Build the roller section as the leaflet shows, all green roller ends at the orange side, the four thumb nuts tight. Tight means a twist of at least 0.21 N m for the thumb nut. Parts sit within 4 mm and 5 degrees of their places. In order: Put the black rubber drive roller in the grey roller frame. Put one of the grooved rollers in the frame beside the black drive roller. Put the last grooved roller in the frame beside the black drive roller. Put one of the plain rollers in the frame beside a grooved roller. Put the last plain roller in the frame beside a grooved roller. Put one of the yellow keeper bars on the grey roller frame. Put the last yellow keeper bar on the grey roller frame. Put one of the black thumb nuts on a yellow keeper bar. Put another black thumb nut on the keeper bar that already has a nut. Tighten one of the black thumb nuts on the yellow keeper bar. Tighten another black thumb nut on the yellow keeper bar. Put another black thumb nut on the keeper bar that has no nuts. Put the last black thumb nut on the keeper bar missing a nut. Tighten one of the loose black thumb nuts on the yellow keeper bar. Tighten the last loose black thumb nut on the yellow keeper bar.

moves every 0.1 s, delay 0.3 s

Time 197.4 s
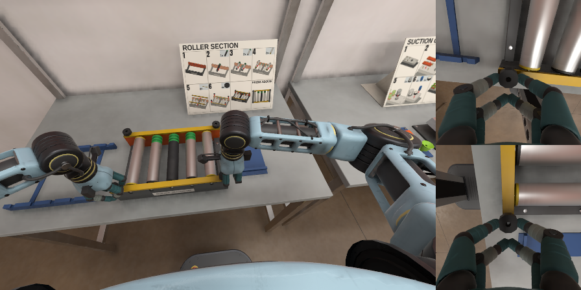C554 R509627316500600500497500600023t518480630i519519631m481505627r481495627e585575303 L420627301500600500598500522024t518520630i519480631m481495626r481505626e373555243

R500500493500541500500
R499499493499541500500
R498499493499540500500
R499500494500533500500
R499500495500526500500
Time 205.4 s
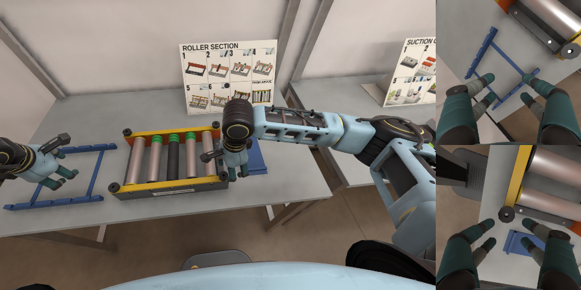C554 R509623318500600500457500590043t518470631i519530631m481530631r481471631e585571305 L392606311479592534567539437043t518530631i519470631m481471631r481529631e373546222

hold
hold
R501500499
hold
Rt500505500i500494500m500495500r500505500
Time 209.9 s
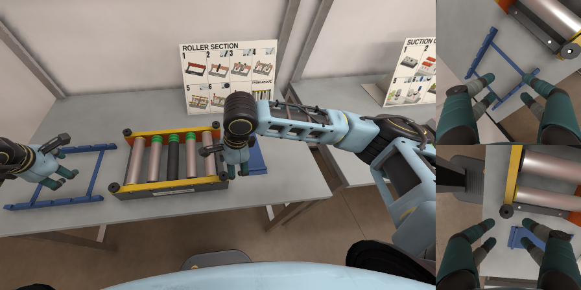C554 R512611319497600507471492595043t518471631i519530631m481529631r481471631e591567303 L392606311479592534567539437043t518530631i519470631m481471631r481529631e373546222

R536503518514500503500
R523503511
hold
hold
hold
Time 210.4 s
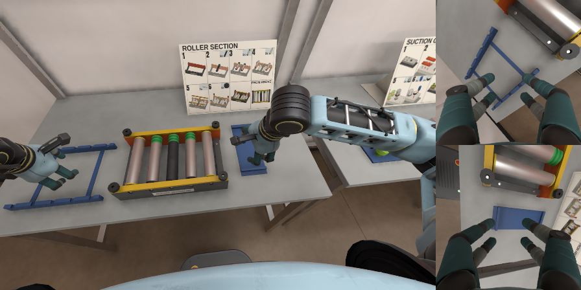C554 R528606328489594532473466590043t518471631i519530631m481529631r481471631e608563290 L391606311479591534567539437043t518530631i519470631m481471631r481529631e372546223

hold
hold
hold
hold
hold
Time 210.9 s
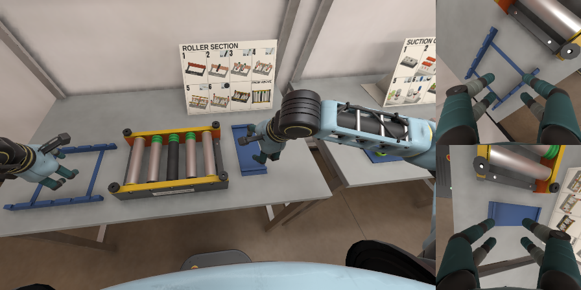C554 R530606329488593534473464589043t518471631i519530631m481529631r481471631e610562289 L391606311479592534567539437043t518530631i519470631m481471631r481529631e373546223

hold
hold
hold
hold
hold
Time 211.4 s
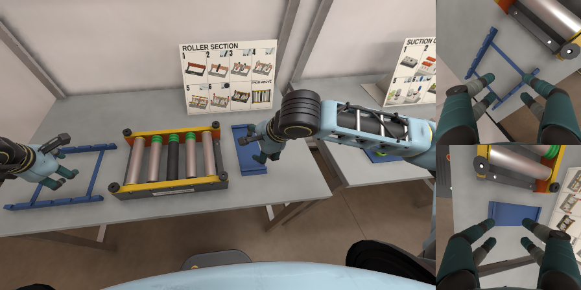C554 R530606329488593534473464589043t518471631i519530631m481529631r481471631e610562289 L391606311479592534567539437043t518530631i519470631m481471631r481529631e373546223

done
